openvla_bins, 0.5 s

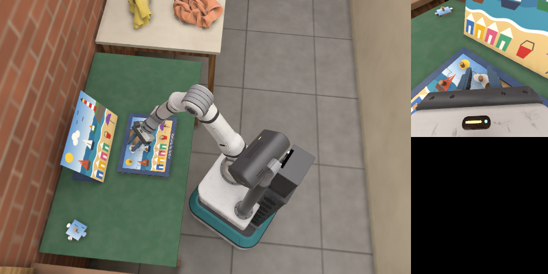R -363 44 1609, -66 66 34, -60 -75 29, 34. Base. Camera 1560, 1 -39 -92

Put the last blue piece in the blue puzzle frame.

81 181 80 138 167 168 80 128 128 128
